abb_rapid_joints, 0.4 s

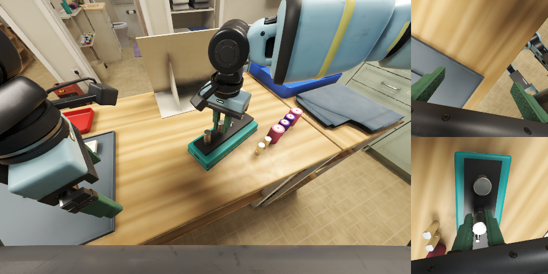R joints 146 18 -107 96 112 -79 104, 496 -46 87, 0 0 -100, 53 85 0, 19. L joints 152 51 -90 140 -60 91 41, 308 185 147, 0 0 -100, -75 -66 0, 110. Torso joints 329. Base. Head 0 51. Camera 216 0 384, 63 0 -77, 0 -100 0
T_ROB_R: MoveAbsJ [145.9,17.9,-107.1,96.0,111.7,-79.2,104.5], vmax, fine, tool0;
T_ROB_R: g_MoveTo 19.3;
T_ROB_L: MoveAbsJ [152.2,50.8,-89.9,140.2,-59.8,90.5,41.1], vmax, fine, tool0;
T_ROB_L: g_MoveTo 110.0;
Set_torso [329.0];
Set_base [0.0,0.0,0.0];
Set_head [0.0,50.7];

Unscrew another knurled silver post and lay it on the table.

T_ROB_R: MoveAbsJ [141.6,19.2,-101.8,96.5,107.5,-83.1,54.4], vmax, fine, tool0;
T_ROB_R: g_MoveTo 15.4;
T_ROB_L: MoveAbsJ [152.2,50.7,-89.9,140.2,-59.8,90.5,41.2], vmax, fine, tool0;
Set_base [-0.1,0.0,0.0];
